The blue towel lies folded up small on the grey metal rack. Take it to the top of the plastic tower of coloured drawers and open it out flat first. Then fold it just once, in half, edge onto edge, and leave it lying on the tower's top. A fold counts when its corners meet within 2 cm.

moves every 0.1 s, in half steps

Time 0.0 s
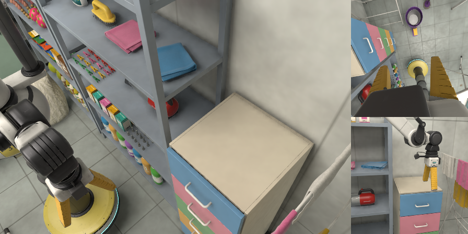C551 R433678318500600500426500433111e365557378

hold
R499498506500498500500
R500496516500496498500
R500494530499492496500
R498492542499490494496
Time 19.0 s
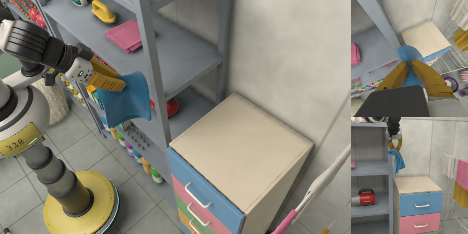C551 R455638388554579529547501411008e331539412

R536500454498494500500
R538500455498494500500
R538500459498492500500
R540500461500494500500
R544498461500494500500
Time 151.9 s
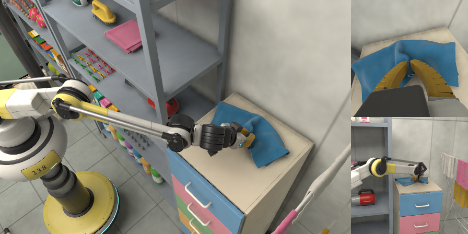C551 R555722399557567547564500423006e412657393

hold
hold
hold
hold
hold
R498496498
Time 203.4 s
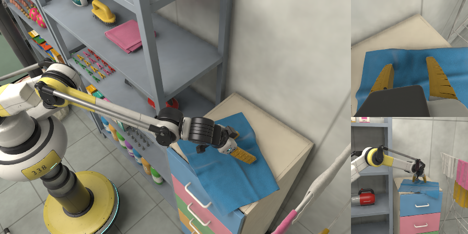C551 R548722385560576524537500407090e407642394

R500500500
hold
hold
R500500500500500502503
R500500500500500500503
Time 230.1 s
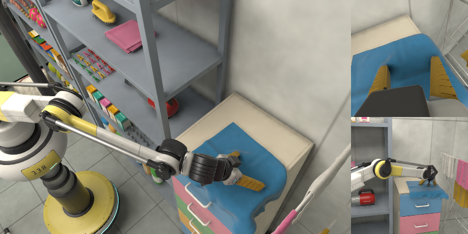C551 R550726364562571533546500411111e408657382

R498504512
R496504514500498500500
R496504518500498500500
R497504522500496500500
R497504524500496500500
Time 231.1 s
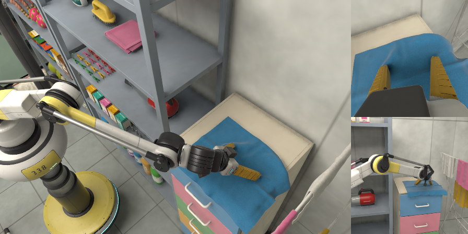C551 R547726373561571536551500414111e408651385

R498504526500496500500
R499502524500496500500
R501504524500496500500
R500504526500496500500
R500502526
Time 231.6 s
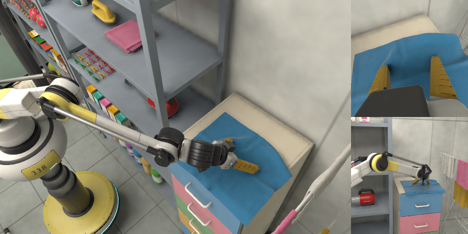C551 R547726380559571538554500416111e408649387

R502504527500496500500
R504504527
R505502525
R505502523500498500500
R504504519
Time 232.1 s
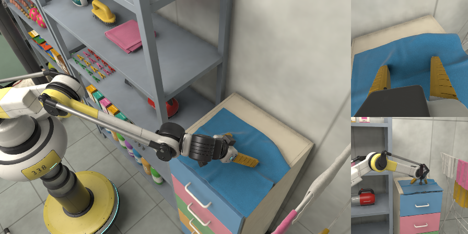C551 R547726385558571540556500417111e408649390

R504504517500498500500
R502502514
R505502511500498500500
R503502506
hold
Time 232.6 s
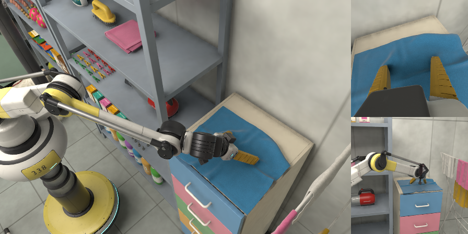C551 R548726387558571540557500418111e408649390

hold
R500490500
R498480500
R494466497
R493456495
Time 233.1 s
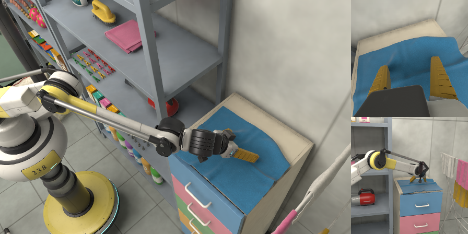C551 R547720387558571540557500418111e407646391

R491454491499508504500
R491454489497516510500
R494456487494522513500
R496460485494524515500
R496462483494524515500
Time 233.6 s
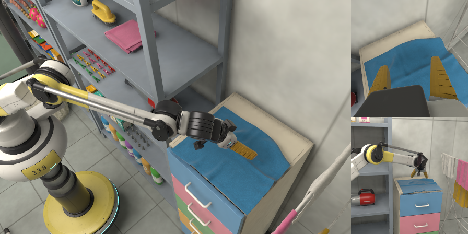C551 R545709384556578528543502410111e404637393

R496464481492524515500
R499472480492524515500
R503478480492524515500
R506484483494522513500
R506490485495518509500
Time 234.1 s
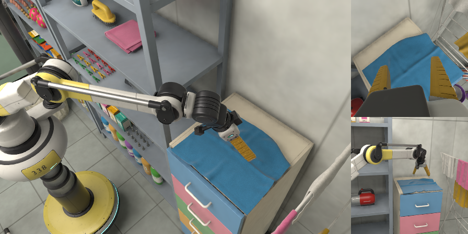C551 R545702379549586513523502403111e405638396

R504494486495514507500
R503498490497510506500
hold
hold
hold
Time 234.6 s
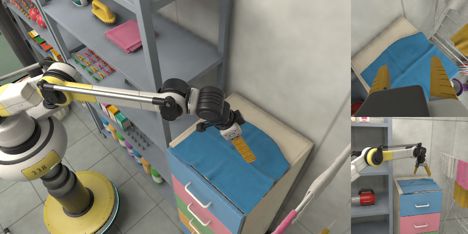C551 R546702377546588509517501401111e407642396

R492508497500494498500
R482516496500486498500
R473526492500480500500
R467536491500474500500
R471546494500470498500
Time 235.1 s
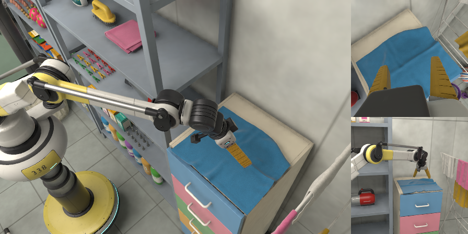C551 R540708376546587516533500406111e404637394

R476548497500470498500
R486552502500472500500
R493554507502474500500
R495548507502478498500
R495536503502484498500
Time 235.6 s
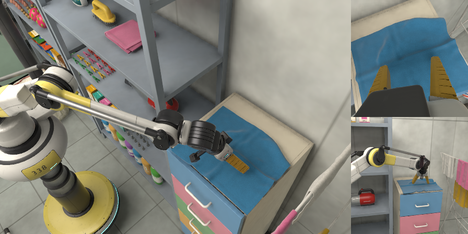C551 R537721376543586527554499416111e405641390

R498518502
hold
hold
hold
R500504500
R500508500
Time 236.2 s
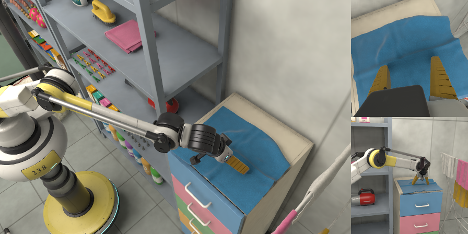C551 R537723377542586528556500417111e406643390

R500510500
R498512500
R500512498
R500512498
R500512500
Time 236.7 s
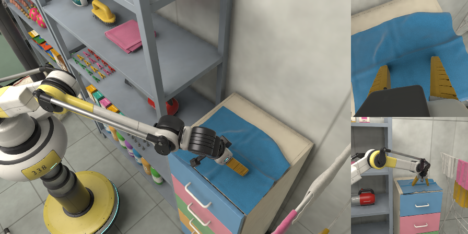C551 R537726376542586528556500417111e406644390

R500512500
R500500500
hold
hold
hold
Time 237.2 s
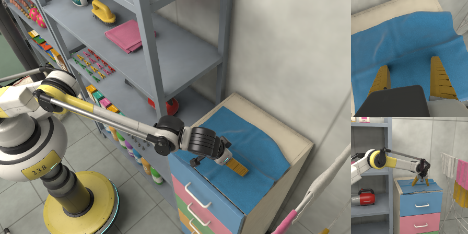C551 R536726376542586528555500417111e406644390

hold
hold
hold
R500502500
R498502500
R494502499
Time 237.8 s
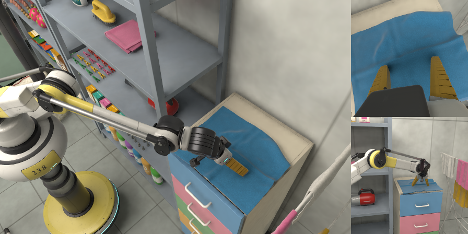C551 R536726377542586528555500417111e406644390

R492502499498500502500
R490502497
R488504496
R486502496500498502500
R484502498497498504500
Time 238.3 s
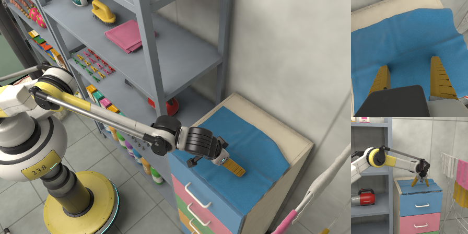C551 R533726376541587528556500417111e405641390

R486504498
R484502498498500502500
R484502496
R486502498498500502500
R486502498497500504500
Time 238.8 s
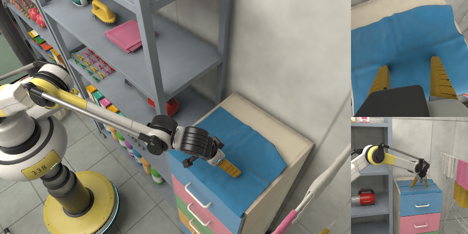C551 R529726375539588526556500417111e403638390

R486504498
R484502496
R484502498498500502500
R484504498497500504500
R486502498
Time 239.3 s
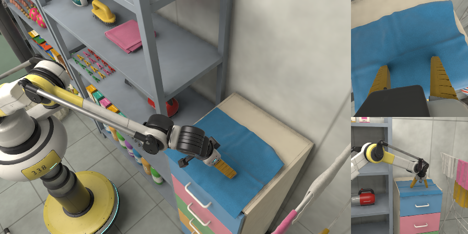C551 R526726375537589525556500417111e402635390

R484502498
R484502498498498502500
R484502498497498504500
R486504498
R486502496498500502500
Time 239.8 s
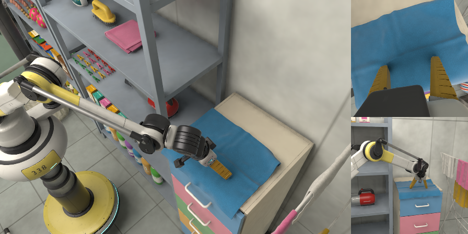C551 R522726374536590524556500417111e400632390

R484502496498500502500
R486504498497500504500
R486502498
R484502498
R484502498500500502500
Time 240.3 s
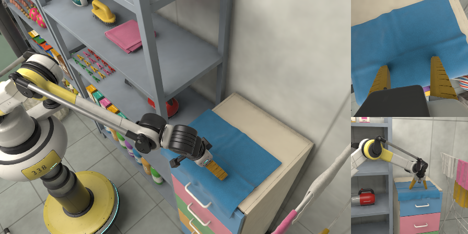C551 R518726373534591523556500417111e398629390

R484502498497500504500
R486504498
R484502498
R484502496500500502500
R488504496498500502500
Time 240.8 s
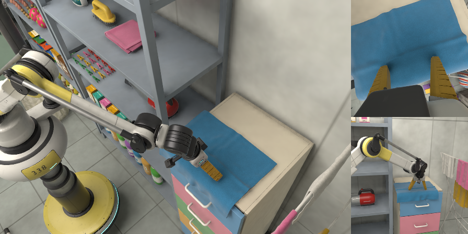C551 R513726373532592522556500417111e396626390

R490502497498500502500
R492502499
R494504497500500502500
R494502499
R496502499
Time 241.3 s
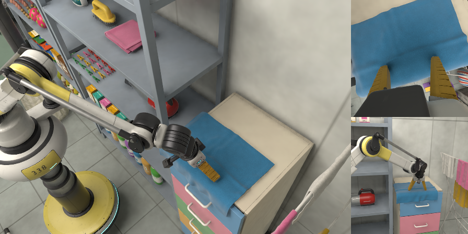C551 R511727372531593521556500417111e396625391

hold
hold
hold
hold
hold
